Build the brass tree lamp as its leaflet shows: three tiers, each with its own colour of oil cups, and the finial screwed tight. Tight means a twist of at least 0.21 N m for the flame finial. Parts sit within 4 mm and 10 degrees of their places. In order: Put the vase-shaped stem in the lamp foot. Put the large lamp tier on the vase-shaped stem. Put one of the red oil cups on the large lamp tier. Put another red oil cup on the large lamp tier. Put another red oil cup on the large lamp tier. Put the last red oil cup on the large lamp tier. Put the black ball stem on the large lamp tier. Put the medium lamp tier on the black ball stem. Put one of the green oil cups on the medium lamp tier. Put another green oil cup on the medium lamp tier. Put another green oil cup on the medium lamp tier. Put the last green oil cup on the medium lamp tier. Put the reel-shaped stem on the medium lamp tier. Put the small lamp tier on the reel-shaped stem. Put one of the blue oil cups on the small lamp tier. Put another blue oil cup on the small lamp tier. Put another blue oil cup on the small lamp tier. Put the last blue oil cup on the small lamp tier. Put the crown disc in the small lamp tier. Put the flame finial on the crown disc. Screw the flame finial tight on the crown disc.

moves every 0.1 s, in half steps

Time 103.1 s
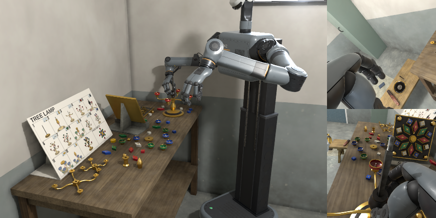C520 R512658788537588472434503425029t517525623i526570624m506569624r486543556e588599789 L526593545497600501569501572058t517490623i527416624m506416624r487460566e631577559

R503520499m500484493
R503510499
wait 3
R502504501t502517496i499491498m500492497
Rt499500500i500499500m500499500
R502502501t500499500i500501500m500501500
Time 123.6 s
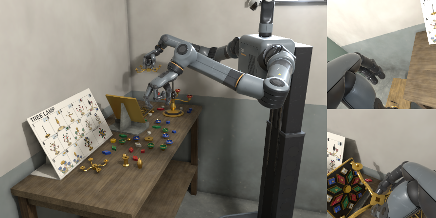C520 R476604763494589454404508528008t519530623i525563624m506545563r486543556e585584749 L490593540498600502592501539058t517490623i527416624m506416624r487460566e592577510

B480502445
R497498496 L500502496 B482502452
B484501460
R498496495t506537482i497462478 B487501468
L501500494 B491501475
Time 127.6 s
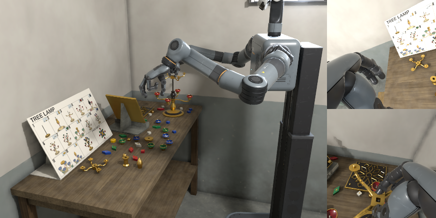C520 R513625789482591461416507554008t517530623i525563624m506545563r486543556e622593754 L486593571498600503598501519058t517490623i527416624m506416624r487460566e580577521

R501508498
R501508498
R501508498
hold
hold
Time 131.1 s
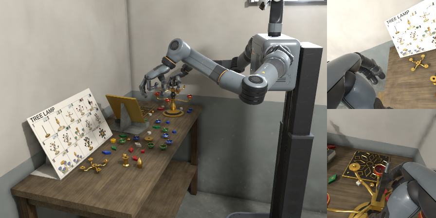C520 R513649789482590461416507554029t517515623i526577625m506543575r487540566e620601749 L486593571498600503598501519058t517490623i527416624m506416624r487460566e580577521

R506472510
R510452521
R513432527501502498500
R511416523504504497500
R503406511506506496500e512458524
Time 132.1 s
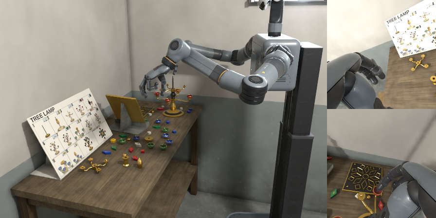C520 R507617778485595472422507562029t517515623i526577625m506544575r487540566e620590755 L486593571498600502598501519058t517490623i527416624m506416624r487460566e580576521

R457502404507508495500
R463516405507506495500
R469530403507506495500
R476540407507508495500
R484548409507508495500
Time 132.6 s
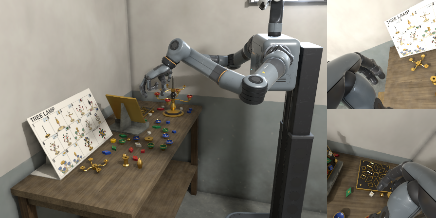C520 R498625753489597480428506569029t517515623i526577625m506544575r487540566e612595750 L486593571498600502598501519058t517490623i527416624m506416624r487460566e580576521

R489556411507506495500
R494562416507506495500
R499566419507508495500
R503570420507508495500e484530469
R503572423507506495500
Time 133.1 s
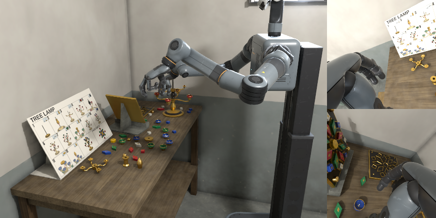C520 R497642731493599488433504574029t517515623i526577625m506544575r487540566e606604742 L486593571498600502598501519058t517490623i527416624m506416624r487460566e580576521

R504574426507506495500
R506576427507508495500
R507576429507508495500
R506578431507508495500
R505580433507508495500
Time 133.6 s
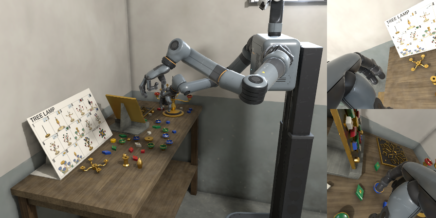C520 R498663712497600495439502579029t517515623i526577625m506544575r487540566e601613730 L486593571498600502598501519058t517490623i527416624m506416624r487460566e580576521

R505580442507506495500e478520455
R505574455506506496500
R504562471505506498500
R501548485504504497500
R501530494
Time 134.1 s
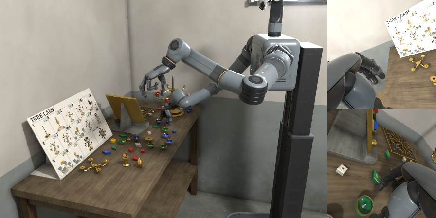C520 R499680703500600500443500582029t517515623i526577625m506544575r487540566e597618719 L486593571498600503598501519058t517490623i527416624m506416624r487460566e580576521

R501512498
hold
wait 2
Rt500500501i500502501m500500501
Rt500494502i501509502m500501512
Rt500484501i501515501m500515534
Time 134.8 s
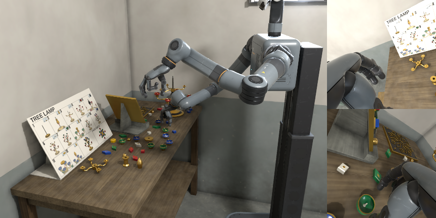C520 R499681703500600500443500582032t517513624i527581626m506543578r487540566e596618718 L486593571498600503598501519058t517490623i527416624m506416624r487460566e580576521

Rt500477499i502523498m500538545
Rt500479497i502520497m500557535
Rm500542516
Rm500527501
Rm500512499
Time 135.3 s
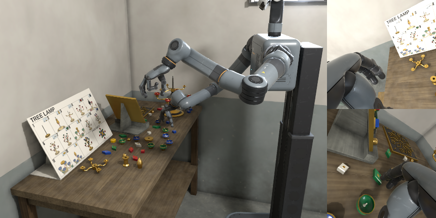C520 R499681703500600500443500582096t517488622i529605624m506600625r487540566e596618718 L486593571498600503598501519058t517490623i527416624m506416624r487460566e580576521

hold
hold
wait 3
R498502499t500509502i500497501m500497500
R498504499t500514502i499492501m500492500
R498504499t500516501i499489500m500489499
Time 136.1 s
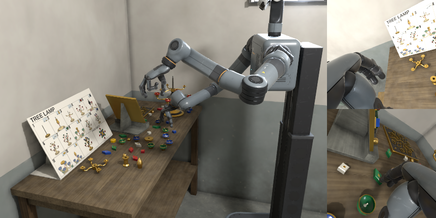C520 R499682703500600500443500582085t517498624i528598626m506601625r487540566e596618718 L486593571498600503598501519058t517490623i527416624m506416624r487460566e580576521

R496506498t500512500i499491499m500489500
R496508498t500509500i500495498m500488500
R495510497t500505500i499494499m500488500
R492520498m500495500
R490532497t500504500i499493500m500494500
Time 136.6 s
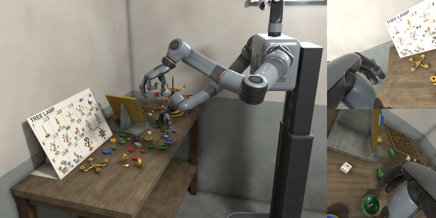C520 R497686702500600500443500582061t517509624i527586625m506586625r487540566e595618716 L486593571498600503598501519058t517490623i527416624m506416624r487460566e580576521

R495532497t500509500i499490500m500491500
R496526498t500511500i499488500m500488500
R498518499t500510500i499488500m500488500
R500512500t500499500i500499500m500499500
R502506501t500504499i500498500m500497499r500500499
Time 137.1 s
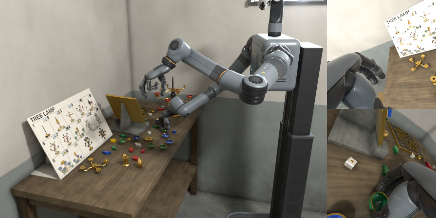C520 R496691702500600500443500582039t517518624i526574625m506574625r487540566e593619712 L486593571498600503598501519058t517490623i527416624m506416624r487460566e580576521

Rt501512497i500495499m500495498r500500497
Rt501518496i499490498m500491497
Rm500492498r500500497
R500500500t501516497i499490498m500491498r500500497
Rr500500497
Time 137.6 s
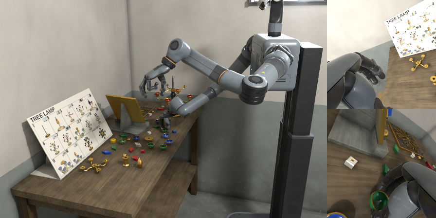C520 R496692702500600500443500582033t516522623i526572624m506571624r487540562e593619712 L486593571498600503598501519058t517490623i527416624m506416624r487460566e580576521

Rt502517496r500500497
Rt502518496r500500497
hold
Rr500501498
R500496500t503518496
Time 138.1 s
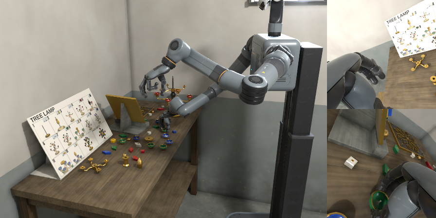C520 R496691702500600500443500582033t516523623i526572624m506571624r487541558e593619712 L486593571498600503598501519058t517490623i527416624m506416624r487460566e580576521

R500480500
R499458502r500501499
R500436509e504490531
R503418517e507486539
R505410530e509484543
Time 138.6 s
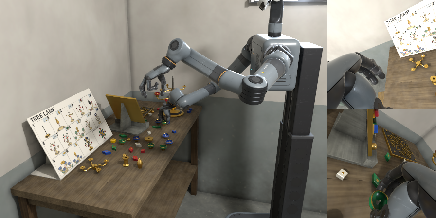C520 R497676704500600500443500582033t517523623i526572624m506571624r487542557e595617718 L486593571498600503598501519058t517490623i527416624m506416624r487460566e580577521

R505406543e511480544
R507410553e513478545
R507412560e513476545
R506418568e513474545
R502426575e510472541
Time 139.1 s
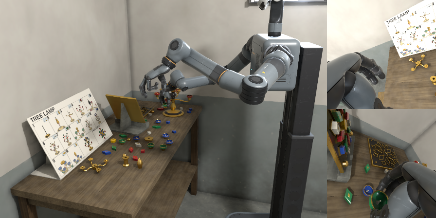C520 R498652720500600500443500582032t517523623i526572624m506571624r487542557e598611730 L486593571498600503598501519058t517490623i527416624m506416624r487460566e580576521

R498436582500502500500e509470539
R495444589
R490454594
R486460598
R485468600
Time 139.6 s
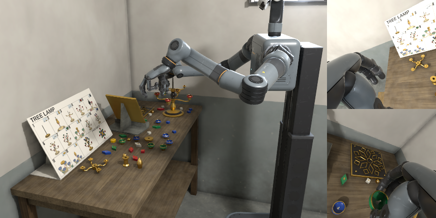C520 R496639745500600500443500582032t517523623i526572624m506571624r487542557e600603739 L486593571498600503598501519058t517490623i527416624m506416624r487460566e580576521

R484476602
R484480602e494468521
R486480603502500501500
R489480605
R495480603
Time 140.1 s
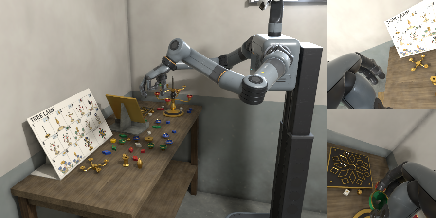C520 R492634774501600500443501582032t517523623i526572624m506571624r487542557e598595744 L486593571498600503598501519058t517490623i527416624m506416624r487460566e580577521

R501480604
R509480601
R521480600
R531482597
R534492587
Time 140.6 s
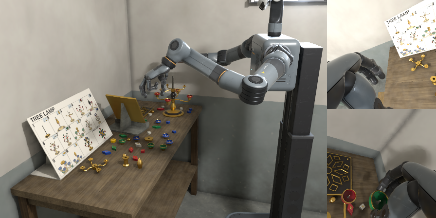C520 R497629801500600500443500582032t517523623i526572624m506571624r487542557e596588747 L486593571498600503598501519058t517490623i527416624m506416624r487460566e580577521

R532508570
R520522544
R510526521
R502518505
R502506501
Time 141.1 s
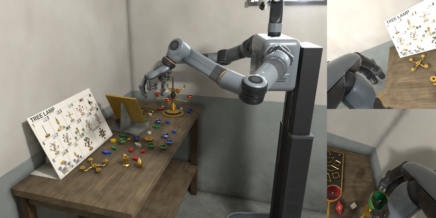C520 R501634809500600500443500582032t517523623i526572624m506571624r487542557e596587747 L486593571498600503598501519058t517490623i527416624m506416624r487460566e580577521

hold
hold
R504508502
R506516501
R506522501
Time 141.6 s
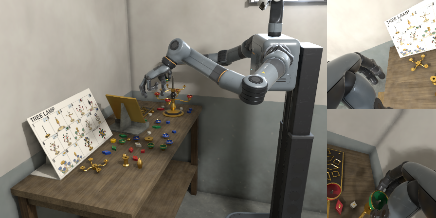C520 R502636809500600500443500582032t517523623i526572624m506571624r487542557e597588747 L486593571498600503598501519058t517490623i527416624m506416624r487460566e580577521

R506520501
R504518500
R500516500
R500514500
R500510500
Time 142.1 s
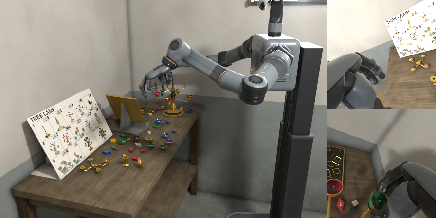C520 R502641810500600500443500582032t517523623i526572624m506571624r487542557e597590746 L486593571498600503598501519058t517490623i527416624m506416624r487460566e580577521

hold
hold
hold
Rt501509498i500495499m500496499e506492505
R500498500t499500500i500499500m500499500
Rt500499500i500501500m500501500
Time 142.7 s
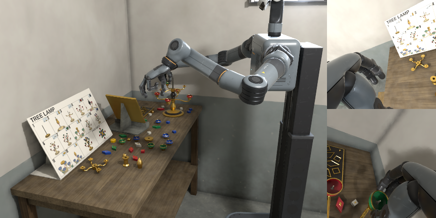C520 R503641810500600500443500582034t517522623i526572624m506571624r487542557e597589747 L486593571498600503598501519058t517490623i527416624m506416624r487460566e580577521

R501498498499500502500t500499500i500502500m500502500
Rt501499500i500503500m500503500
Rt500498500i500503500m500503500
Rt500491500i501508500m500508500r500499504
Rt500490500i501508500m500510500r500498506
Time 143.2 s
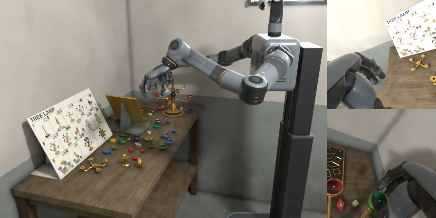C520 R503641809499600500443500582043t517518623i526578624m506576624r487542558e598589747 L486593571498600503598501519058t517490623i527416624m506416624r487460566e580577521

Rr500498506
Rr500499505
R500500500i500501500r500500504
L501502503
R500488500 L500512513500506500500
